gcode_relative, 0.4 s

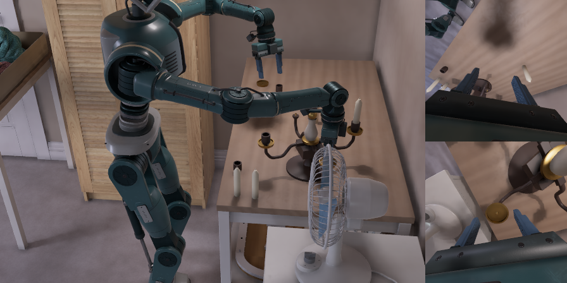R 623 -207 988, -1 0 -100, 22 97 0, 74. L 451 254 1043, 13 -22 -97, 85 53 0, 72. Base. Camera 398 -1610 1940, -8 84 -54, 100 7 -3

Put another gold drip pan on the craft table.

T1 G91 G1 X2.0 Y-0.3 Z-22.3
